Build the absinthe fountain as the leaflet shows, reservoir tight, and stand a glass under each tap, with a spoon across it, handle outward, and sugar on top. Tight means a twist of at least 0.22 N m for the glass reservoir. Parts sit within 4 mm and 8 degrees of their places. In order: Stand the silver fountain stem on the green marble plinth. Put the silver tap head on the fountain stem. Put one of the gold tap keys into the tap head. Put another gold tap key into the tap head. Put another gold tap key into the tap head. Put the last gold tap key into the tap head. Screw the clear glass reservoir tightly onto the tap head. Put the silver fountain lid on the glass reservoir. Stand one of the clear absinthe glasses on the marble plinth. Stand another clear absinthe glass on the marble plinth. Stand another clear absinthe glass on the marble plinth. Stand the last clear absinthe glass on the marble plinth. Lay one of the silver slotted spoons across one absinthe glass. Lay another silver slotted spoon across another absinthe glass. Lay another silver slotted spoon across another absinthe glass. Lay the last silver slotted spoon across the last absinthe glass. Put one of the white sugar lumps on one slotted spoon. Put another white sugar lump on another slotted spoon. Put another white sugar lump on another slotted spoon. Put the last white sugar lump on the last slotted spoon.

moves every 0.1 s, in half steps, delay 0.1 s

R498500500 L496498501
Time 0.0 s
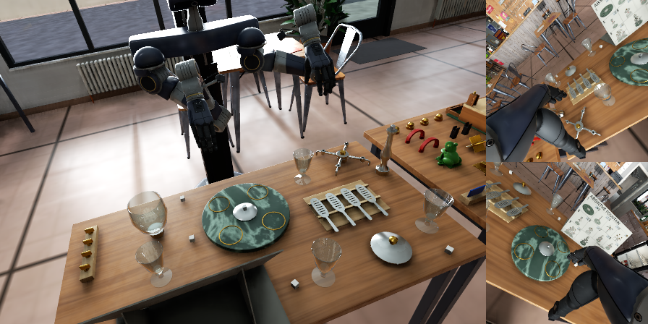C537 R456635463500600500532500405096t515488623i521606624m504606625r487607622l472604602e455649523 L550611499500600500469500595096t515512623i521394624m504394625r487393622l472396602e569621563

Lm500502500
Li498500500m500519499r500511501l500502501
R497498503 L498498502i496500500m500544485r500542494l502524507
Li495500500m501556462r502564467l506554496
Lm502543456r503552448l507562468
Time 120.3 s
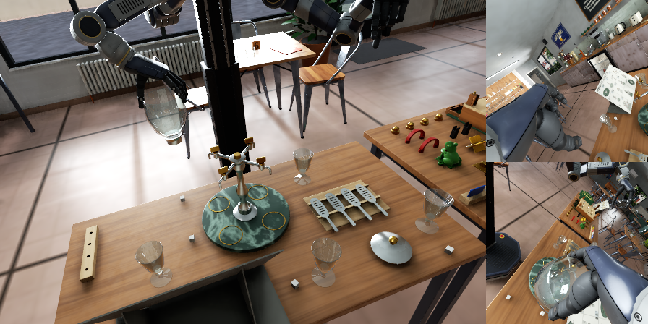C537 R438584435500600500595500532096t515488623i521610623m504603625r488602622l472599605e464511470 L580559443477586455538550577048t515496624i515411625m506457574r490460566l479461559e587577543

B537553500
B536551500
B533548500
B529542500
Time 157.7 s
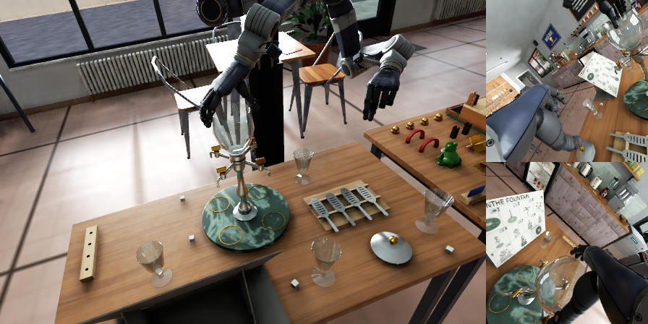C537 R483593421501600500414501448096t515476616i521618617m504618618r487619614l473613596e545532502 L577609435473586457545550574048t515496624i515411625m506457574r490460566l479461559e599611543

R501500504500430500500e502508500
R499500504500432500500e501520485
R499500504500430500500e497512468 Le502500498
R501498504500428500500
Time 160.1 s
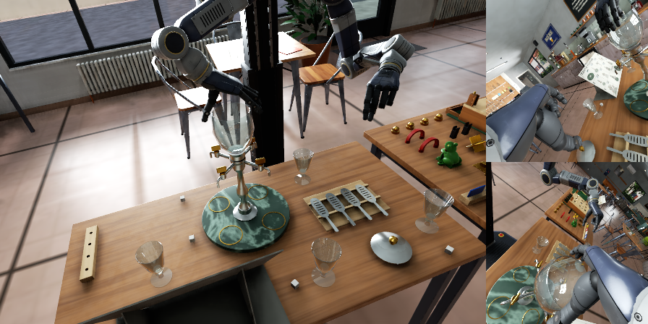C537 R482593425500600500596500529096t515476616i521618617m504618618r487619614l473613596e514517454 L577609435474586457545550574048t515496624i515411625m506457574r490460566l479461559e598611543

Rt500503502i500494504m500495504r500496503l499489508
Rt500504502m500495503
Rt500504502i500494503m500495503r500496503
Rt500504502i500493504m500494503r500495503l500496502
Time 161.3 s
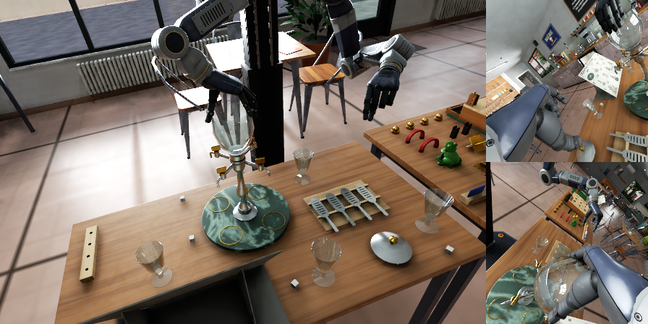C537 R482593425500600500596500528096t515483621i521608623m504603625r487603621l473588609e514517454 L577609435474586457545550574048t515496624i515411625m506457574r490460566l479461559e598611543

Rt501512504i500494502m500500501l500513495
Rt500512504m500499500l500511496
Rt500510503m500497500
Rr500499500l500507496
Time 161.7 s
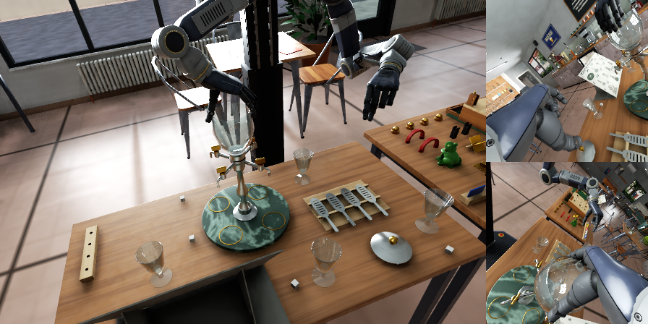C537 R482593425499600500596501529096t515486622i521607624m504605625r487601621l472600605e514517454 L577609435474586457545550574048t515496624i515411625m506457574r490460566l479461559e598611543

Rm500496501l500505497
hold
Rt499507502r500499500l500502499
Rt499508502i499494502
hold
Rt500510503m501496500r500498501l500499501
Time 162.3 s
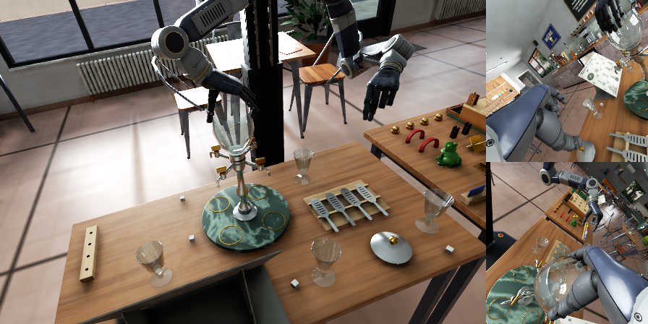C537 R482593425500600500596500528096t515488623i521607624m504604626r487600621l472606601e514517454 L577609435474586457545550574048t515496624i515411625m506457574r490460566l479461559e598611543

hold
R498500500500504500500
R498502502500512500500
R500502502500520500500
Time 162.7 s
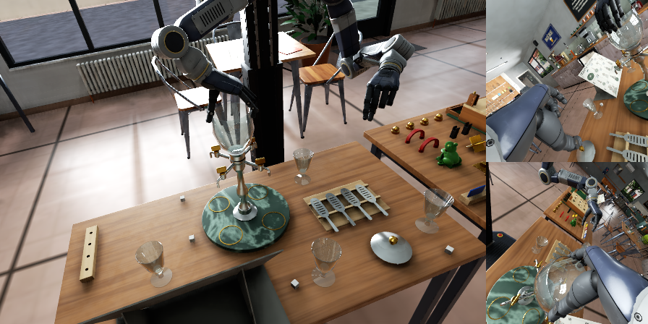C537 R482593425500600500596500526096t515487623i521607624m504604625r487600622l472605602e514517454 L577609435474586457545550574048t515496624i515411625m506457574r490460566l479461559e598611543

R500502502500530500500e501488506
R500502502500538500500
R500502502500540500500
R500502502500540500500
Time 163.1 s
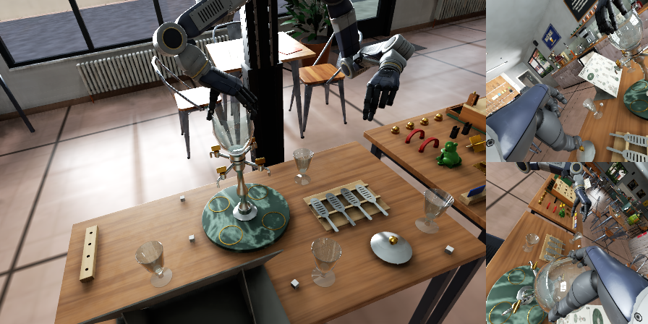C537 R482593425499600500600501503096t515487623i521607624m504604625r487600622l472605602e514514455 L577609435474586457545550574048t515496624i515411625m506457574r490460566l479461559e598611543

R500502502500540498500
R500502502500540498500
R500502502500540500500t500510503r501499500e517504515
R500502500500540500500t500507502i500495501m500497500e526514515
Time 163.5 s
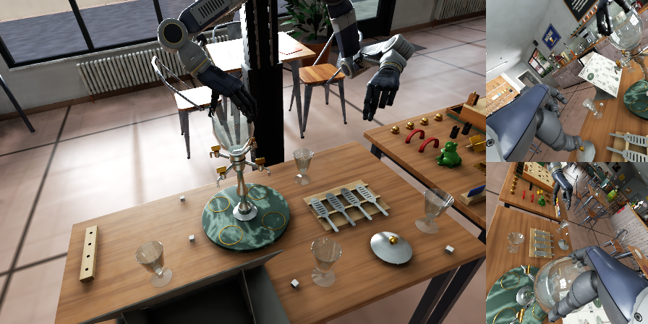C537 R483593425500600500597500474096t514487623i521607624m504604625r487600622l472605602e517513458 L577609435474586457545550574048t515496624i515411625m506457574r490460566l479461559e598611543

R502502500500540500500
R500502500500540500500e524510517
R500502502500538498500i499498501m500497501r500499500e528524518
R500502500500538500500
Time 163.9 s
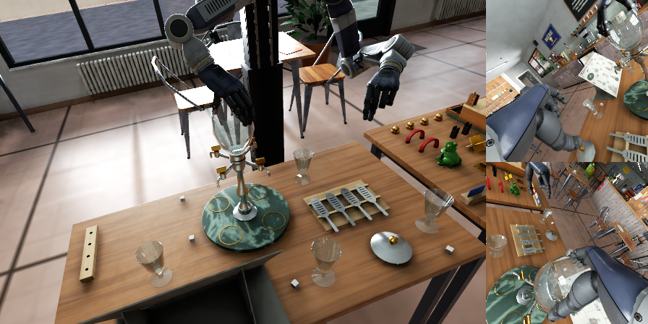C537 R483593424500600501585500447096t514487623i521604624m504604625r488600622l472605602e522515462 L577609435474586457545550574048t515496624i515411625m506457574r490460566l479461559e598611543

R500500500500540500500t501508502m500496501r500498500
R500502500500540500500i499495502e533524528
R500502500500540500500t501509503i499494502
R500500498500540500500
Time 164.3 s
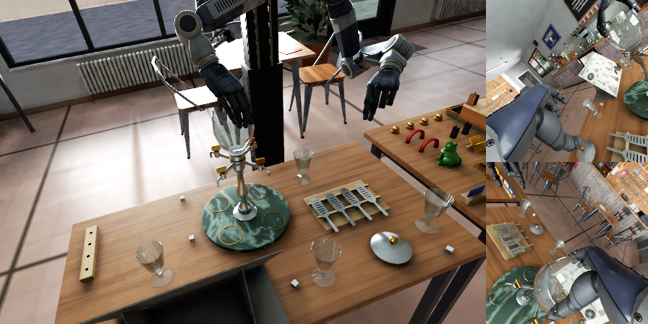C537 R484593424500600500569500427096t515488623i521607624m504604626r488600621l472605602e528519467 L577609435474586457545550574048t515496624i515411625m506457574r490460566l479461559e599611543

R500502500500540500500e532528536
R500502500500538500500e537542539
R500502498500538500500
R500502498500538500500
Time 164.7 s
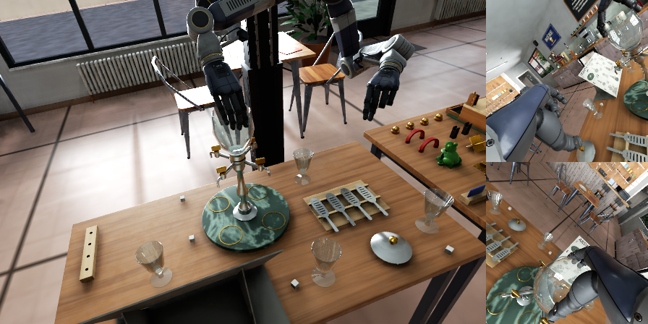C537 R484593423500600500542500409096t515486622i521606624m504603626r488600621l472605602e535524475 L577609435473586457545550574048t515496624i515411625m506457574r490460566l479461559e598611543

R500502498500540500500
R500502498500540500500e527532549
R498502500500538500500
R498502500500538500500
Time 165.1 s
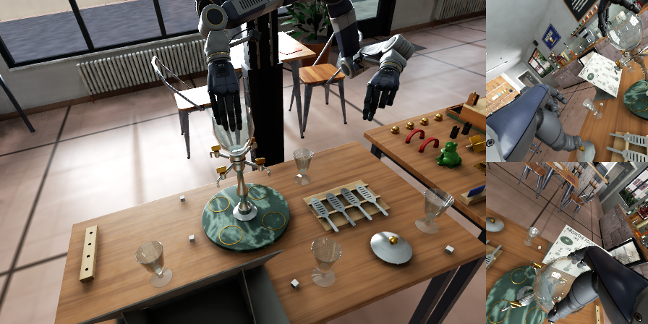C537 R484593423500600500513500401096t515486622i521606624m504603626r488599621l472605602e541528485 L577609435474586457545550574048t515496624i515411625m506457574r490460566l479461559e598611543

R500504498500540500500
R500502498500540500500
R498502500500538500500
R498504498500538500500e510516537
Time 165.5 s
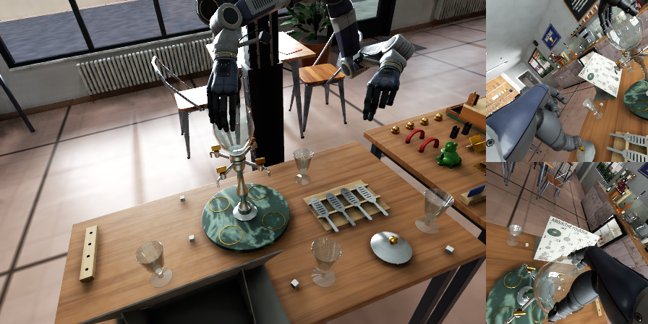C537 R484593422501600500484500401096t515486622i521606624m504603626r488600621l472605602e544530494 L577609435474586457545550574048t515496624i515411625m506457574r490460566l479461559e598611543

R498502498500538500500e509538535
R498502498500538502500 Le502498500
R498502498500540502500
R496504499500540500500t500510503i500495502
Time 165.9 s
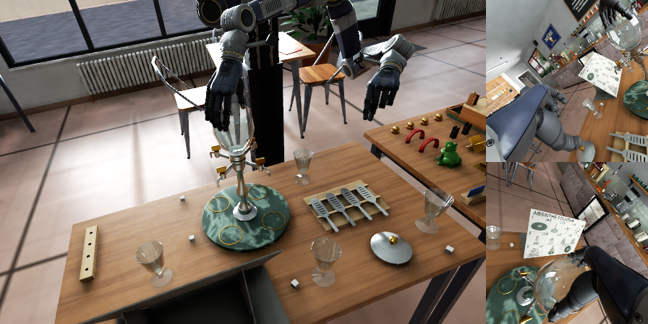C537 R484593422500600500457500410096t515486622i521606624m504603626r488600621l472605602e545535501 L577608435473586457545550574048t515496624i515411625m506457574r490460566l479461559e599612543

R496504501500538500500
R496502499500538500500
R496502499500540500500
R496504499500540500500
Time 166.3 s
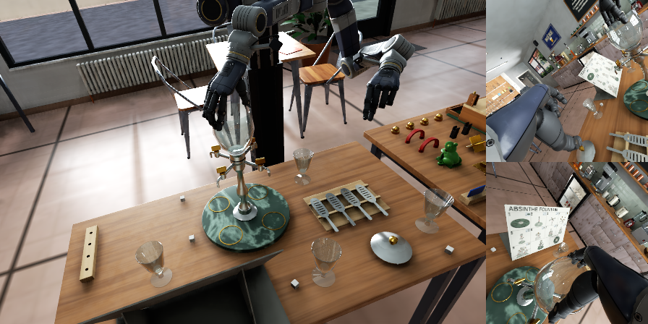C537 R483593421500600500432500426096t514485622i522606624m504603626r488599621l472605602e546539504 L577609435473586457545550574048t515496624i515411625m506457574r490460566l479461559e599611543

R496502501500538500500
R496502501502538500500t503511503i499496501m500498500r499500500
R496504501502540500500
R496502501500540500500e496516480
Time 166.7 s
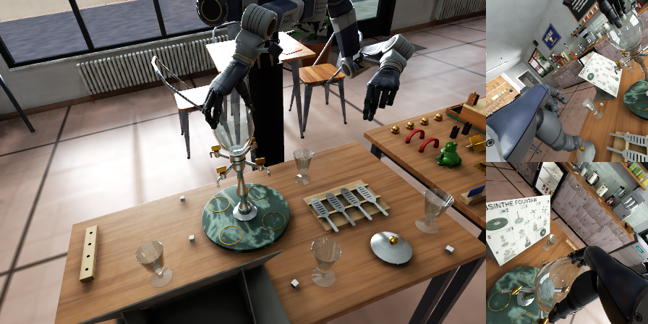C537 R483593421500600500414500449096t514486622i521606624m504603626r487599621l472605602e546546503 L577609435474586457545550574048t515496624i515411625m506457574r490460566l479461559e599611543

R498502500500538500500
R498502500502538498500
R496502501502540498500
R496502501502540498500
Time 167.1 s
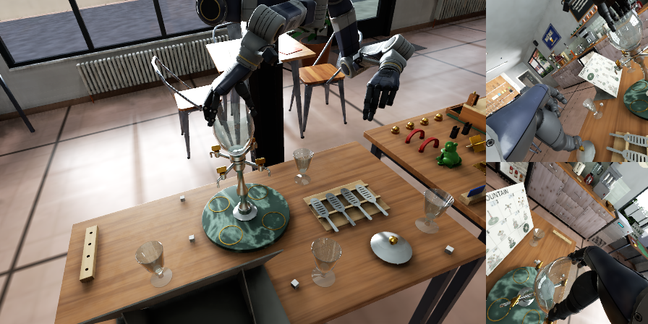C537 R482593421500600499403500476096t515487623i521606624m504603626r487599621l472605602e545549498 L577609435473586457545550574048t515496624i515411625m506457574r490460566l479461559e598611543

R497502503502538498500e493500467
R497502503502538498500
R497502503502540498500
R496502501500540498500e490496463
